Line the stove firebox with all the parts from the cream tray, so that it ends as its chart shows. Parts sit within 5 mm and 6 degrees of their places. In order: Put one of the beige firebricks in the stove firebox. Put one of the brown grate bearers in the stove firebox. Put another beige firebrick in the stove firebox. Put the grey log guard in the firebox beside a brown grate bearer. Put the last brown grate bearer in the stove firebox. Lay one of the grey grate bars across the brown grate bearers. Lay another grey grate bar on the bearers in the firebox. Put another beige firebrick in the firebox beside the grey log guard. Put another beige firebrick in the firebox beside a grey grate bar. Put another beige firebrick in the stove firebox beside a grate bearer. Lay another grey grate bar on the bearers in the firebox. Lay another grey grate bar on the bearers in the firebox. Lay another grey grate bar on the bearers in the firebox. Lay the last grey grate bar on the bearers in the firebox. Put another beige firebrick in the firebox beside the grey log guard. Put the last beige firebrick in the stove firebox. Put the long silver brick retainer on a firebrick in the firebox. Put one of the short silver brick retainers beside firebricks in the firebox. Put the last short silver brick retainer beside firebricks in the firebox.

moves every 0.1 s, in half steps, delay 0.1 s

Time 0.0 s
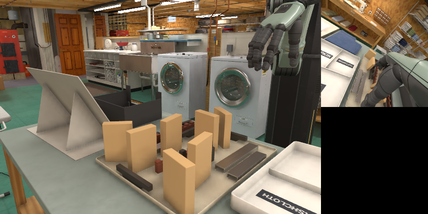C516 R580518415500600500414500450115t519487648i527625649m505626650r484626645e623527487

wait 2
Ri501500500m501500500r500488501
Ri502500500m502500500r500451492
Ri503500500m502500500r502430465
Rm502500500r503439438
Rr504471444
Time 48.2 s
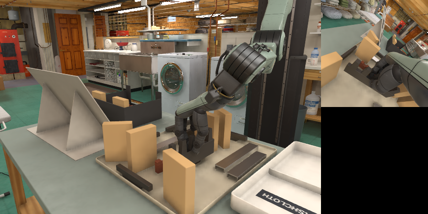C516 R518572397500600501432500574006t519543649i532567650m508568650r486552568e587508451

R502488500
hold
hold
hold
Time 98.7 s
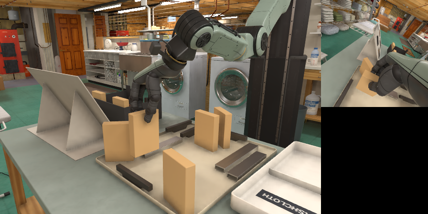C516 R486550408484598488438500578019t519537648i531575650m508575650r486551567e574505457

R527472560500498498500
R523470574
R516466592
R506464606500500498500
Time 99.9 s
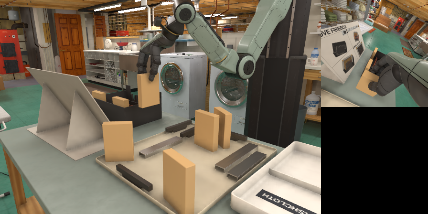C516 R485534475486598486435501576019t519537648i531575650m508575650r486551567e578530492

R480494622502498502500
R484504614502498502500
R488516602502498502500
R501530582
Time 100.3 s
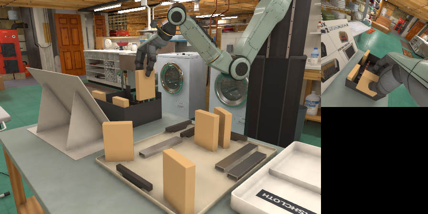C516 R481535501485598487433500574019t519537648i531575650m508575650r486551567e578533505

R515544556500500500500t505531488
R521552530
R518550514
R510534504
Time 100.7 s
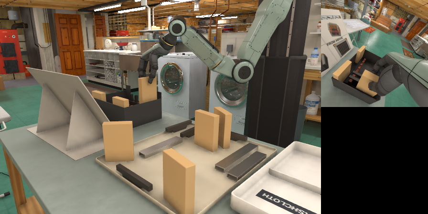C516 R483545512486598486433500574019t520537648i531575650m508575650r486551567e585537512

R504514500
hold
hold
hold
hold
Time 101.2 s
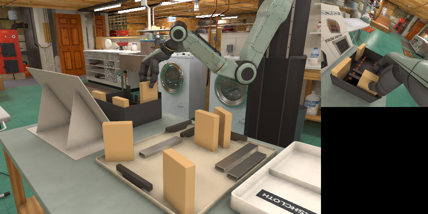C516 R484549512485598487433500574019t520537648i531575650m508575650r486551567e589539513

R502494500500498500500
hold
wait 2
R502494500502500500500
R504496500504500502500
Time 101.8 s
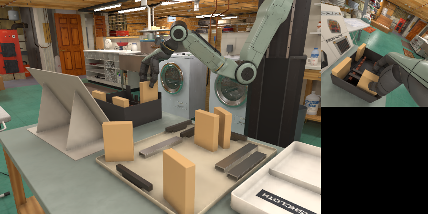C516 R484549512485598487432500574019t520537648i531575650m508575650r486551567e589539513

R508502500502498500500
R512512502498498498500
R510522504496500498500
R508532504496502496500
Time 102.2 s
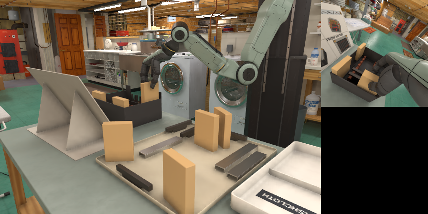C516 R485550512486598487432499573019t520537648i531575650m508575650r486551567e591540513

R504538504
R502536502500500500500
R504526500502500502500
R504516500502500504500
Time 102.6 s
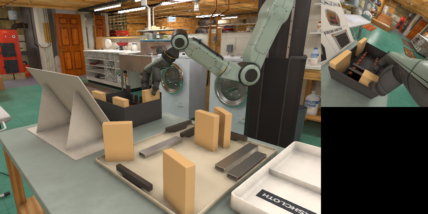C516 R486559513488598486432502573019t520537648i531575650m508575650r486551567e594541514

R504510498504500504500
R504506498
R502502500502500502500
R502500500
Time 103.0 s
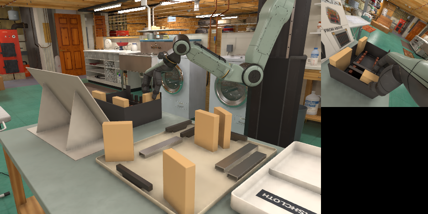C516 R487562513485598488432499573019t520537648i531575650m508575650r486551567e597542514

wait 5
R502498502
hold
hold
R502500500t502516495i498491497m500492497
R502498500t499500500i500499500m500499500
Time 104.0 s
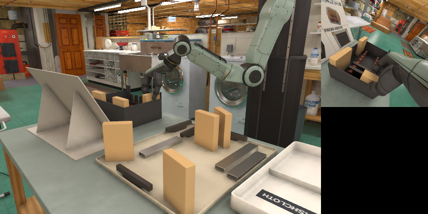C516 R487563513485598488432498573019t520537648i531575650m508575650r486551567e598542514

Rt500499500i500501500m500501500
R500496500
R502494500t500500499i500501500m500501500
R502488500i500501500
R502478500t500496500i500505500m500505500r500500501
